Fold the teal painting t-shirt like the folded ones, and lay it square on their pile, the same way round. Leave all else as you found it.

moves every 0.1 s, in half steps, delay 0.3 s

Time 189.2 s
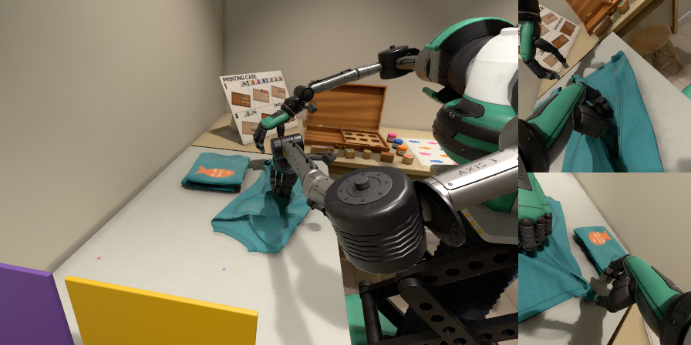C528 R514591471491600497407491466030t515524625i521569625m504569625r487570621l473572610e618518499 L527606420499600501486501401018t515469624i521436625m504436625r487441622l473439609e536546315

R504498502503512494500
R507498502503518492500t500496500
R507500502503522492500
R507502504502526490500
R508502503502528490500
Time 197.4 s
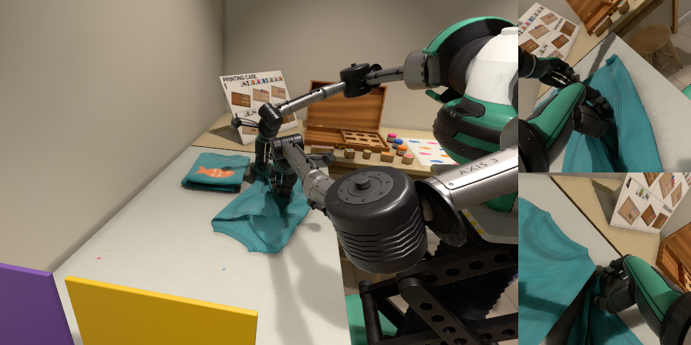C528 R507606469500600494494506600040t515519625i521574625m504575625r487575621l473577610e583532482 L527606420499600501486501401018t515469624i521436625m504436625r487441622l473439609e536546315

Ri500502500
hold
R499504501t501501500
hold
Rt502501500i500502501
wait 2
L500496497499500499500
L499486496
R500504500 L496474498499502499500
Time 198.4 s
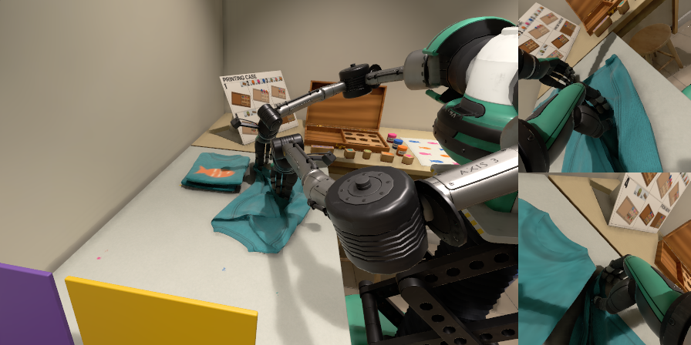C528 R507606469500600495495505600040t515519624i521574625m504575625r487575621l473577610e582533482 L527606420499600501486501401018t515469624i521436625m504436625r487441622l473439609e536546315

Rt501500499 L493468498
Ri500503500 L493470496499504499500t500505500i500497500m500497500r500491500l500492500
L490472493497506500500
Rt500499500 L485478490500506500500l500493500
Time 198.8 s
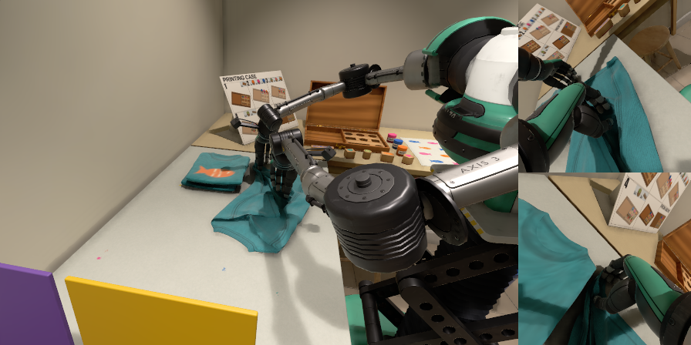C528 R507606469500600495495505600039t516520624i521574625m504575625r487575621l473577610e582533482 L526602420500600500485500401019t515469624i521436625m504436625r487441622l473439609e536545314

R500506500 L478486485500506500500
Rt500499501 L471490478500508500500
Ri500502501r500498500 L465490475501512499500
Rt500504500i500498500m500498500r500494500l500495500 L459492468501512499500m500500501
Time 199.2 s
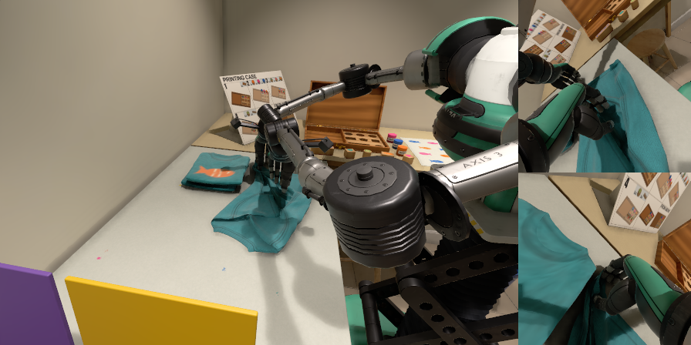C528 R507606469500600495495505600040t516520624i521574625m504575625r487575621l473577610e582533482 L524597417500600500481500402026t515474624i521433625m504433625r487432622l473431609e534542313

Rt500508499i500495500m500497500l500494500 L453494464501512499500
Rt500506499i500496499r500496500 L449496463501514499500
Rt500503500i500497500r500497500l500497499 L447498461503516500500
Rm500499500r500497500l500497500 L447498461503516500500
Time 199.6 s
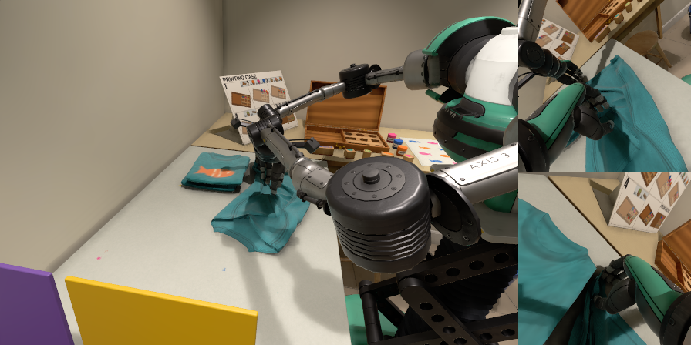C528 R507606469500600495495505600037t516521624i521573625m504574625r487571621l473574610e582533482 L516595411501600501473501404026t515474624i521433625m504433625r487432622l472430609e534541311

Rt500499501 L449496463501516499500
Rm500499500l500498500 L452498466501516499500
Rm500499500r500499500 L454502469501516499500e491488517
Rm500498500r500498500l500498500 L453506470500518500500
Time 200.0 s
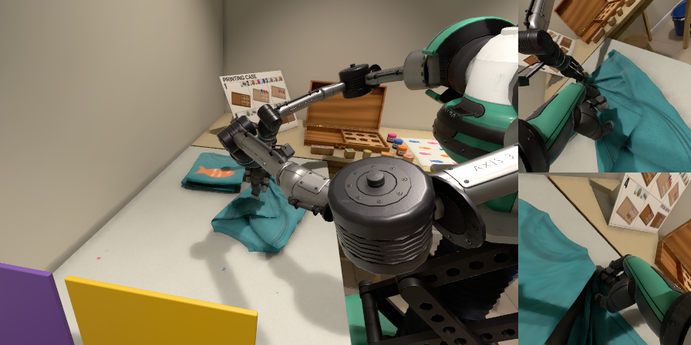C528 R507606469500600495496505600031t516525624i521571625m504571625r487567621l473569609e582533482 L504594403501600503462503408026t515474624i521433625m504433626r487432622l472430609e534541309

Ri500499500 L451508472500518500500
L457508477500514500500
L464508482500512500500
R501504499 L472510485500508500500
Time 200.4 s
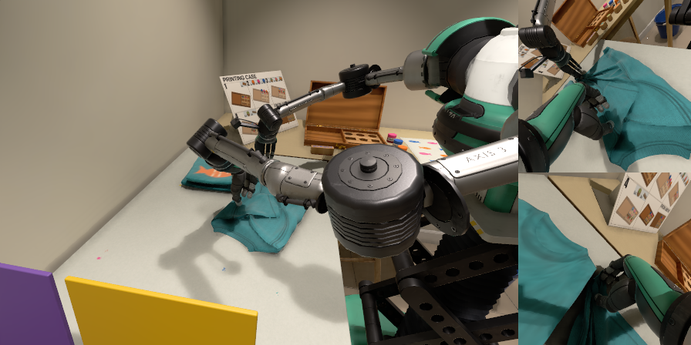C528 R507606469500600495496505600031t515524624i521570625m504570625r487565621l473567609e582533482 L494595396503600503450504414026t515474624i521433625m504433626r487432622l472430609e533539313

L479514487500504500500
L485520490
L490526495
L494526497
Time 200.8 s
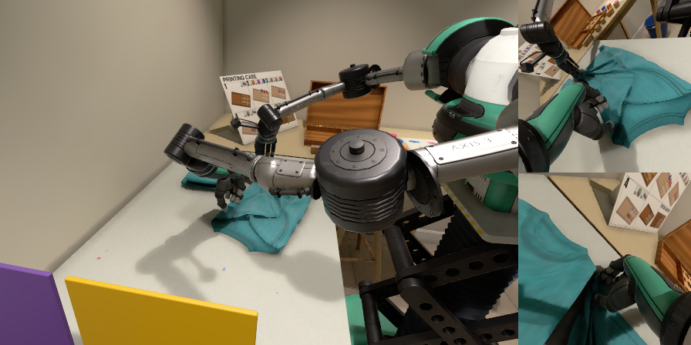C528 R507606469500600495496505600030t516524624i521570625m504569625r487564621l473566609e582533482 L487597392503600504443505418026t515474624i521433625m504433626r487432622l472430609e532537321

L496522498
L497514500
hold
hold
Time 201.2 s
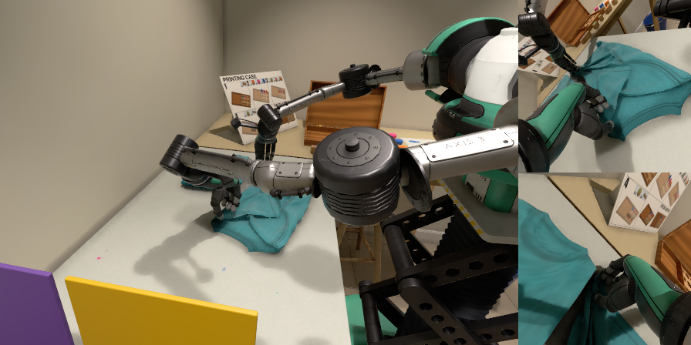C528 R507606469500600495496505600030t516524624i521570625m504569625r487564621l473566609e582533482 L485602391504600504443505418026t515474624i521433625m504433626r487432622l472430609e533538325

hold
L500504500
L500510500
L500512500
L500510500500502500500
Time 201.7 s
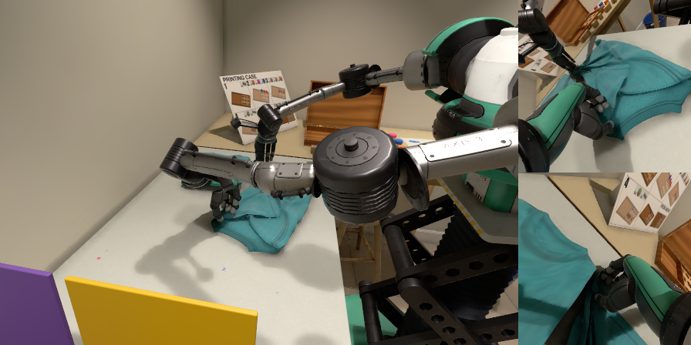C528 R507606469500600495496505600030t516524624i521570625m504569625r487564621l473566609e582533482 L485604391503600504443505418026t515474624i521433625m504433626r487432622l472430609e533539326

L500508500
hold
hold
Lt500499501
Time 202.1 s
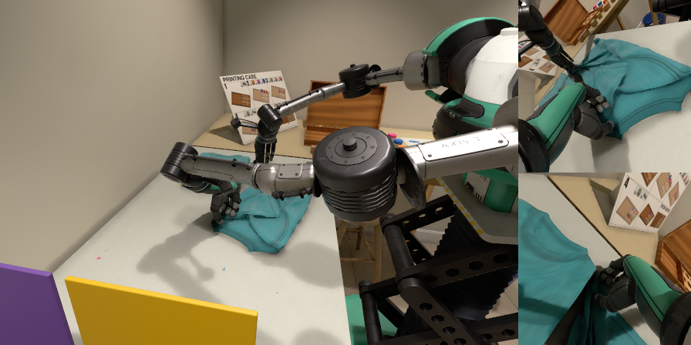C528 R507606469500600495496505600030t516524624i521570625m504569625r487564621l473566609e582533482 L485606391503600504443505418026t515474624i521433625m504433625r487432622l472430609e533539328

R499506499 L502504496500498500500
L500506492500496500500m501499500
L500506486499496499500
L499506482499494499500t501501500
L501506477500492500500
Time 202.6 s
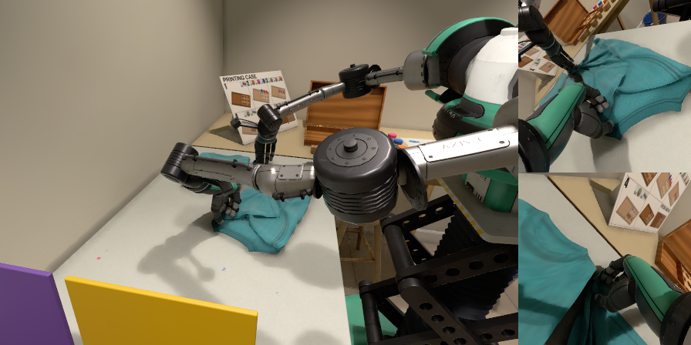C528 R507606469500600495496505600030t515524624i521570625m504569625r487564621l473566609e582533482 L485606391503600504443505418025t514473625i521433625m504433625r487432622l472430609e533539327

R501504499 L499506473499492501500
L500506470497492500500t501503500
L500508470499490499500m499500500
L500508470500490500500
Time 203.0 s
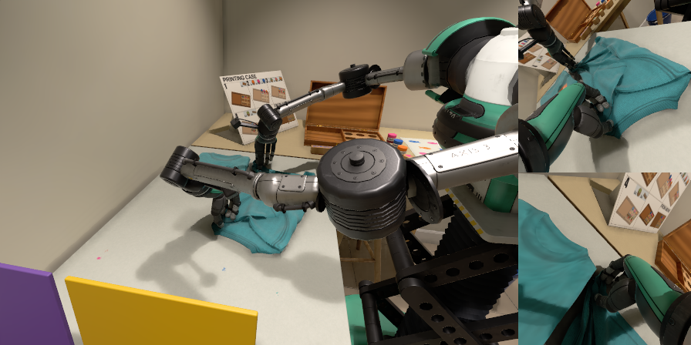C528 R507606469500600495496505600030t515524624i521570625m504569625r487564621l473566609e582533482 L485606387503600505447505415025t514472624i521432625m505432625r487432622l472430609e533541321

L501506469500490500500t501502501m499501500
Rt499500500r500499500 L500508467499490499500m500501500
R499506499 L500508467499490499500t501502501i501502500
L501508469499490499500
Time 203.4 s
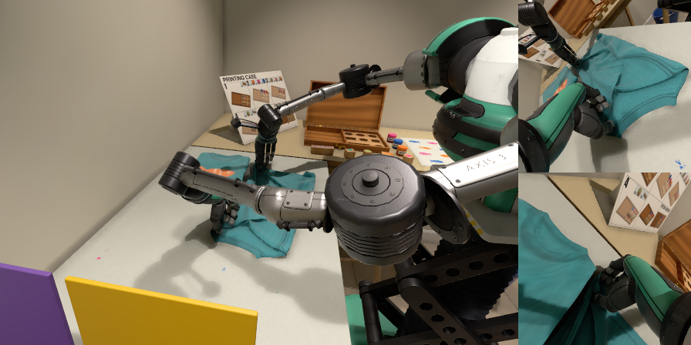C528 R507606469500600495496505600030t516524624i521570625m504569625r487564621l473566609e582533482 L485606382502600505453505412027t515473624i521432625m504432625r487432622l472430609e534542313

Rl500499500 L500508470499490499500m501502500
L499508473499492501500t501505501i500502500
L499508476497494500500
L499508479499494499500t500506500m500503499
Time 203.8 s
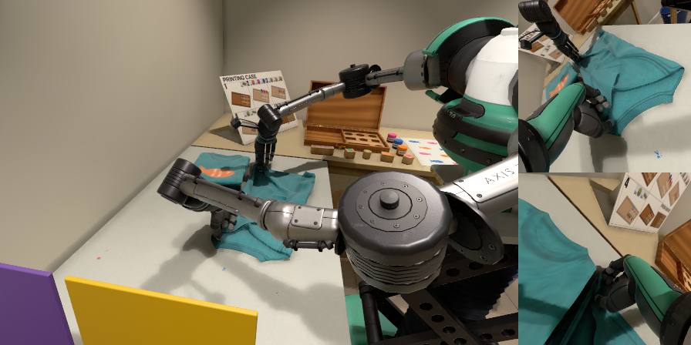C528 R507606469500600495496505600031t515523625i521569625m504569625r487563621l473566609e582533482 L485606376502600505460506409025t515471624i522432626m504431625r487432622l472430609e536543305

L498510483t500506500i499503499
Lt500507500m500504499
Lt500507501
L499508493m500504499
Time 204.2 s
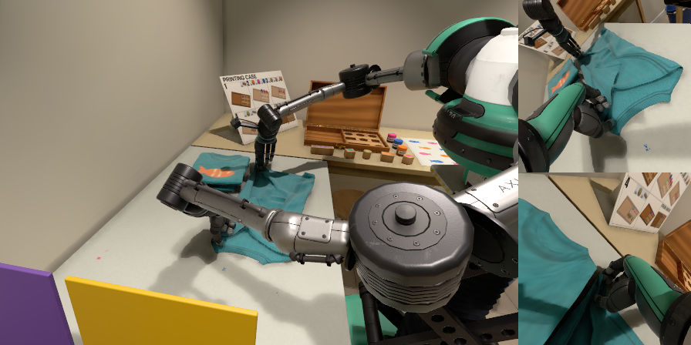C528 R507606469500600494495505600031t515522625i521567625m504569625r487563621l473566609e582533482 L485606372502600505464506407025t516472624i522432626m504431626r487432622l472430609e537544301

hold
R501504501
hold
R500502503493500498500r500502500l499502500 Lt500507502
R500500503486500497500t500501500i500503501m500501500r500506500l499506500 L499508493
R501500504482500498500t500499500i500504501m500502500r500508500l500508500
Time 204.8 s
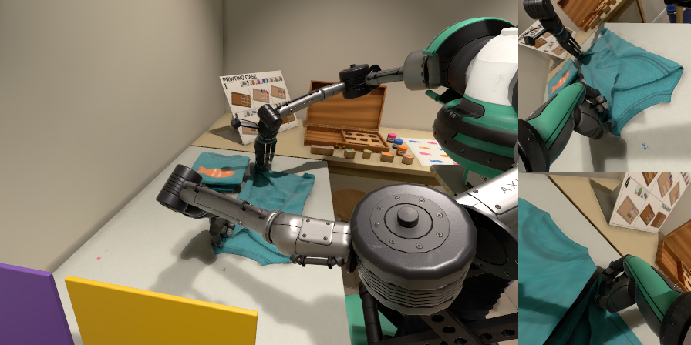C528 R507606469500600494495506600031t515522625i521567625m504569625r487563621l473566609e582533482 L485606372502600505464506407025t515473624i521433625m504434625r487432622l472430609e537544300

R501502504480502499500t500499500i500505501
R501502501479504498500i500506501 Li501502500m499500500
R501502501479504498500i500507501 Lm499500501
R500502503480504499500 Lt500508501m500499501
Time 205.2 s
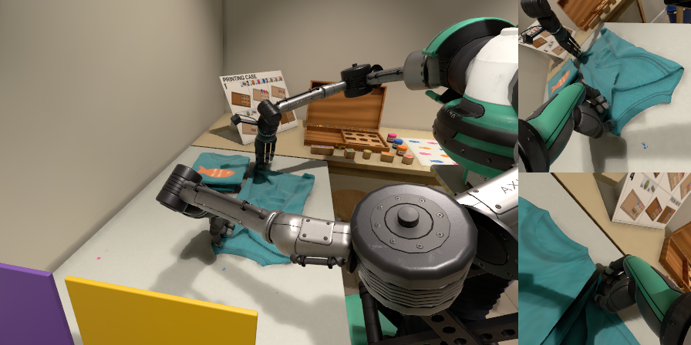C528 R507605469501599484496516599031t515523625i521567625m504570625r487570621l473572610e584533483 L485606372502600505464506407024t515473624i521433625m504434625r487432622l472430609e537544300

R500502500482506498500i501507501 Li500501500
R500504500484510498500i501507501
R500504500486514500500i500507501 Lm500499500
R497504500487522501500 Lm500498500
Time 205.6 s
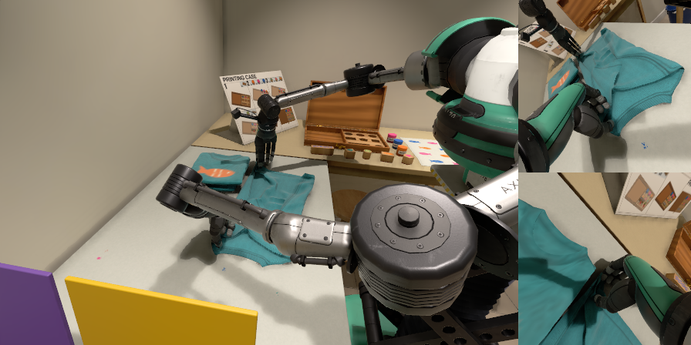C528 R507605469500595470499530595032t515522625i521569625m504571625r487572621l473574609e586532485 L485606372502600505464505407024t515473624i522434625m504434625r487432622l472430609e537544300

R497504500489528500500i500507502 Lt499508501i499500499
R497504497494528500500 Li499500500
R497506494500526500500i500507502
R497506494506526497500i500507501 Lt500509501m500499501
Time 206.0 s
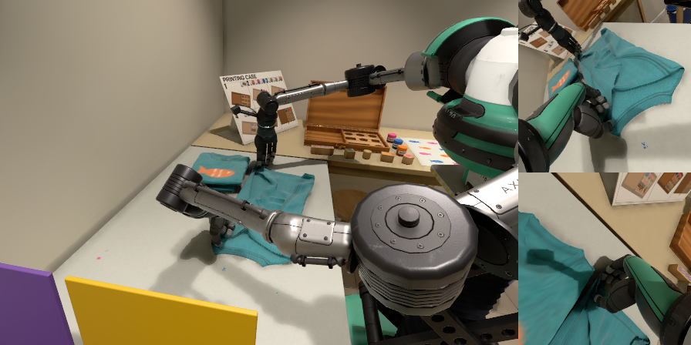C528 R506604468495592461511539591033t515522625i521570625m504571625r487572621l473574609e587533485 L485606372502600505464505407025t515473624i521434626m504433625r487432622l472430609e537544300

R497506494511526495500i500507501
R497506494514520492500 Lm500499501
R497506494517512492500 Li501500500
R497504494517506492500i500507500
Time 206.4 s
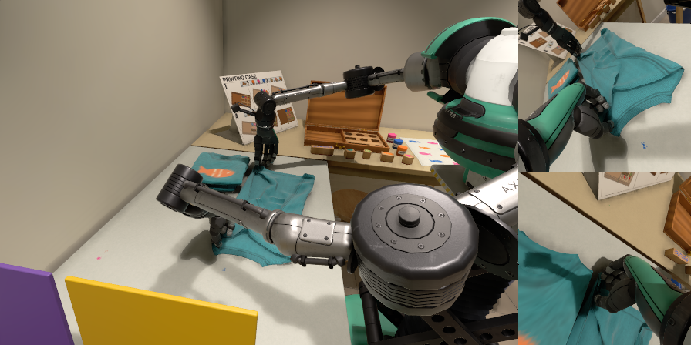C528 R506604468488593465529537588034t515522625i521571626m504571625r487572621l473574609e585534484 L485606372502600505464505407026t515474624i521433626m504433625r487432622l472430609e537544300

R496504496517504492500
R496506496517502492500 Lm500498500
R497504497519502491500 Li500500499
R499504496520502492500
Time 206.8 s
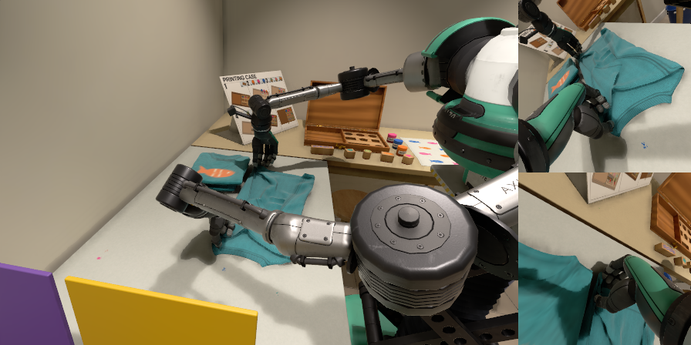C528 R505604467490597477538525589035t515522625i521573626m504571625r487572621l473574609e580535480 L485606372502600505464505407026t515474624i521433626m504433625r487432622l472430609e537544300

R497504494520500492500i501503501
R496504496519500491500 Lm500499501
R497504497516500493500i500501500
R499504499510500496500
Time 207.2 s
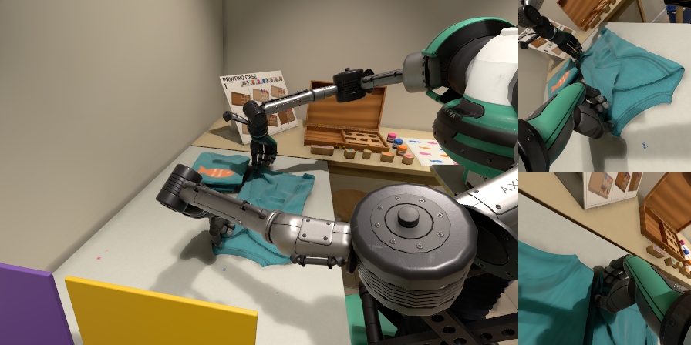C528 R505605467496600491540510591036t515522625i521575626m504571625r487572621l473574609e575535475 L485606372502600505464505407026t515474624i521433625m504432625r487432622l472430609e537544300

Ri500499500 Li499500501
hold
Ri500499500
Ri500499500 Li500501500
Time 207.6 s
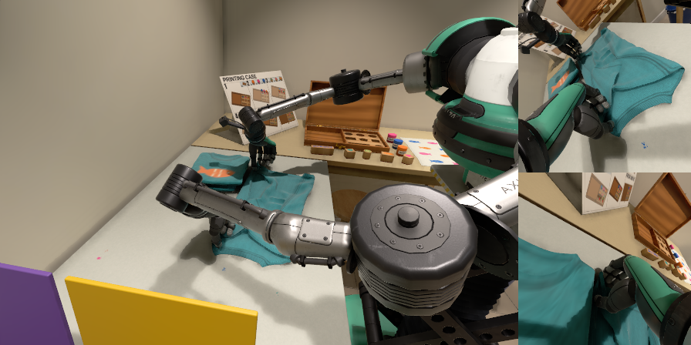C528 R505606467500600500541500591036t515522625i521574626m504571625r487572621l473574609e572536470 L485606372502600505464505407027t515474624i521432625m504432625r487432622l472430609e537544300

R497506503493496504500
R496508504487494507500
R498506504490496504500t501501499i500499499
hold
Lm500499500
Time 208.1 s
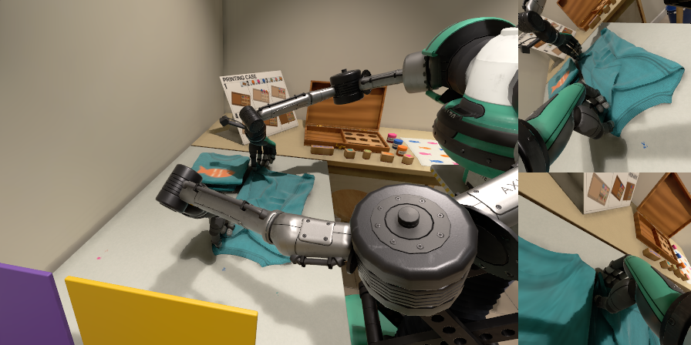C528 R504606467498600497539503592035t514522625i521572626m504571625r487572621l473574609e572536471 L485606372502600505464505407027t515474624i521432626m504432625r487432622l472430609e537544300

Ri500501501
R497506497t500504500i500500501m500499500r500496500l500496500
R496506493t501516497i500494499m500496499r500495500l500495500 Lt501507501i501501500
R495506491t503528492i500486497m500492498
R496506493t503532487i499483495m500490497r500496500l500496500 Li501501499
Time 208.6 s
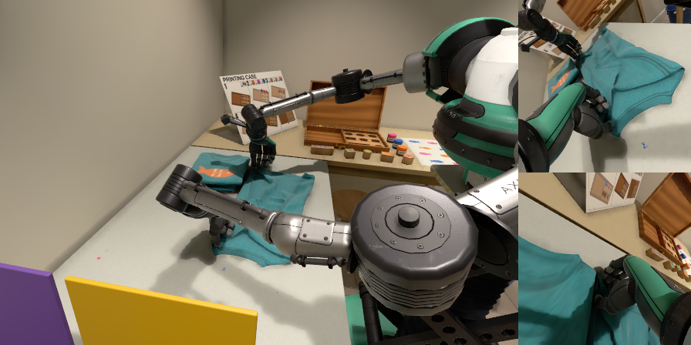C528 R504606467497600495538506592034t515522624i521571625m504571625r487572621l473574609e574536473 L485606372502600505464505407027t515474624i521433626m504433625r487432622l472430609e537544300

Rt502521491i499487497m500491498r500496500l500496500
Rt501507498i500493499r500495500l500495500 Lt500507501m500499501
Rt500500501i500495499m500498500r500495500l500495500 Li499500500
Rt500497503i500497500m500499501r500495500l500495500
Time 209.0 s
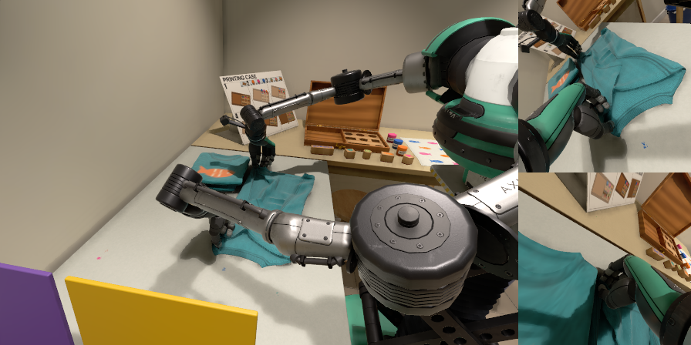C528 R504606466498600495538506592000t517546618i521560623m504563623r487566621l473569610e573536472 L485606372502600505464505407026t515474624i522433625m504433625r487432622l472430609e537544300

R499502499t499494503i500498500r500496500
Rt499493503i500500501m500500501r500497500l500497500
Rt499494503m500500501r500498500l500497500 Li500500501
R497502494
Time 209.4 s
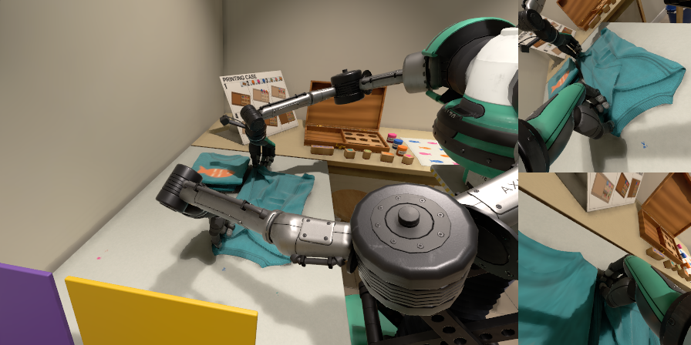C528 R504606466497600494538506592000t517546619i521559624m504559623r487560621l473562610e573536472 L485606372502600505464505407026t515474624i521433625m504433625r487432622l472430609e537544300

R496504490t500498501r500498500 Lt500506501
Rm500499500l500499500 Li500499500
Rt500498500r500498500
R497504497t500497501
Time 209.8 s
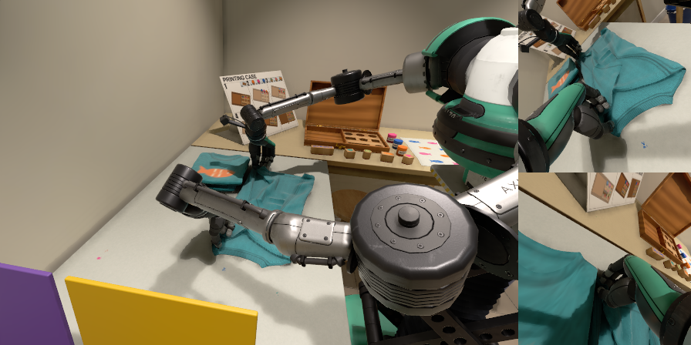C528 R504606466497600494538506592005t515538623i521559624m504559625r487557621l473558610e573536472 L485606372502600505464505407026t515474624i521433626m504433625r487432622l472430609e537544300

Ri500501501 Li500499500
Rl499499500
Rt500498501
R499506496t500508498i500497499m500498500 Li500499500
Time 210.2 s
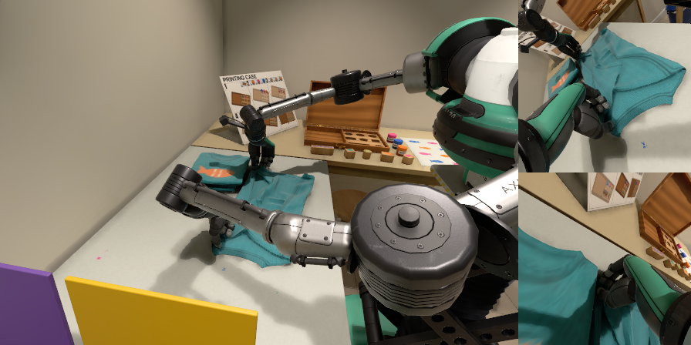C528 R503606465497600495538506592006t515537623i521559624m504559625r487555621l473558610e572536471 L485606372502600505464505407026t515474624i521433625m504433625r487432622l472430609e537544300

R497504491t502520492i500490496m500494498
R496504490t504531485i499484494m500491497r500499500l500499500
Rt504528485i499484494m500491496
R497504497r500499500 Lt500505501
Rt504527485i500483493m501491496r500498500l500498500
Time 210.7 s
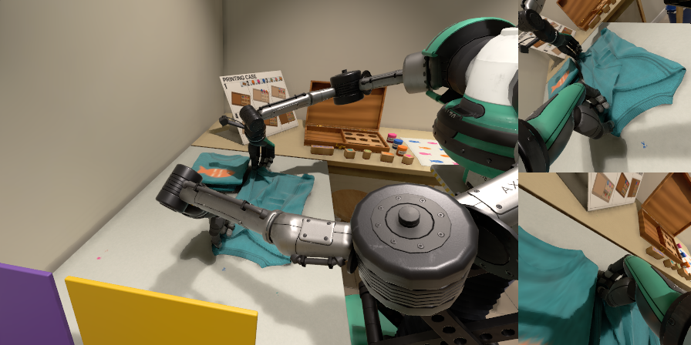C528 R503606464497600494538506592000t516541622i521557624m504557624r487555621l472557610e572536471 L485606372502600505464505407026t515474624i521433625m504433625r487432622l472430609e537544300

R499506499t504528485i500482493
hold
Rm501491496r500499500l500499500
Rt504528485i499482492m501490496r500499500l500499500
Rt504527485i499481492r500498500l500498500
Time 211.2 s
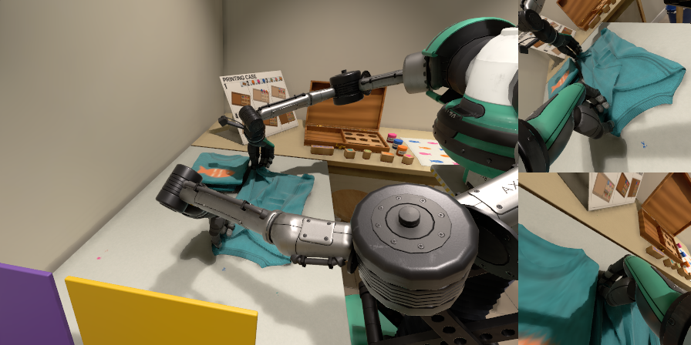C528 R503606464497600495538506592000t516543622i520557625m504555625r487552621l472554610e572537470 L485606372502600505464505407026t515474624i521433625m504433625r487432622l472430609e537544300

hold
hold
R501504499t506528485
R501500499499498499500 Lm500498500
R501494499499496499500 Li500499501
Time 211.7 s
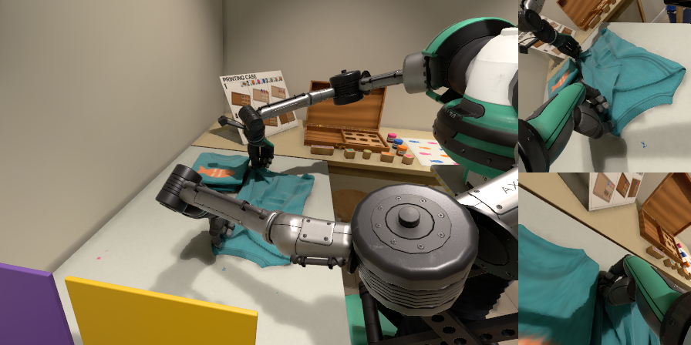C528 R503606464497600495538506592000t514544622i517557625m504553624r487550622l472552610e572536470 L485606372502600505464505407026t515474624i521433625m504433625r487432622l472430609e537544300

R501486499501496499500i503480492m501491496
R503480497501496499500
R503480497501494499500t505528484r500499500l500499500
R500480497m500491496
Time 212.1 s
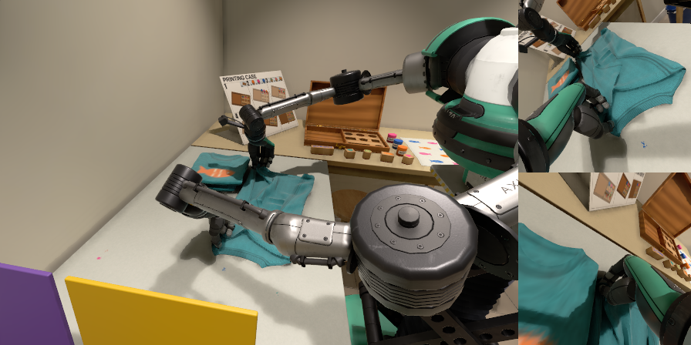C528 R503605463498600494536506593000t514545622i517557625m504554625r487550621l472552610e572536471 L485606372502600505464505407026t515474624i521433626m504432625r487432622l472430609e537544300

R501480499501496499500t503527485 Li500499500
R501482499501496499500i495480491 Lm499499501
R500488500m501492496r500499500
R499494499500498500500l500499500 Li500499500
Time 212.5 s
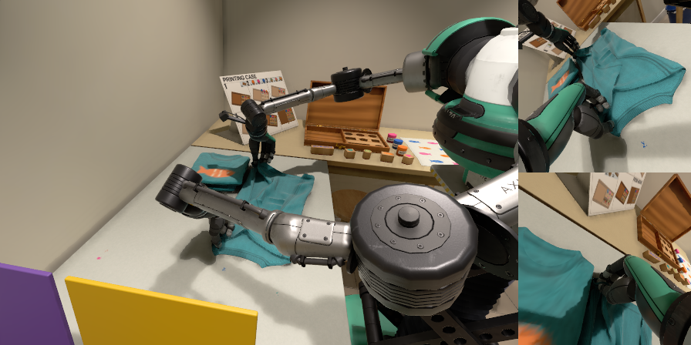C528 R504601463499600495533505594000t517546622i524556626m504552624r487549621l472551610e573535472 L485606372502600505464505407026t515474624i521433626m504432625r487432622l472430609e537544300

Rt502527485 Lm500499501
hold
R500500500 Li500499500
Rt502527484
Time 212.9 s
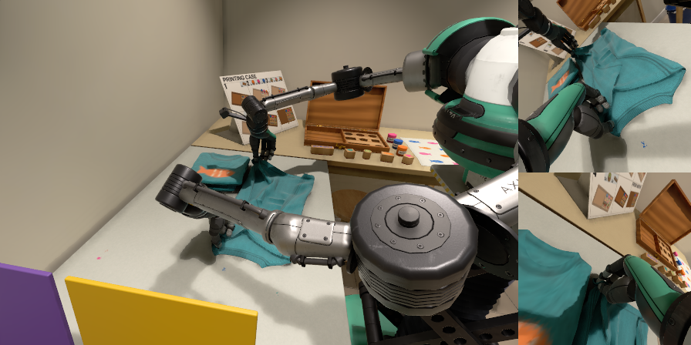C528 R504598463499600496531504595000t518547622i525556626m505551624r487549622l472551610e573534473 L485606372502600505464505407026t515474624i521433626m503432625r487432622l472430609e537544300

R499498501501498501500
R498494504503498503500 Lt500505500
R501490507504496504500 Lm501499500
R504488507505494506500
R505484509504492507500
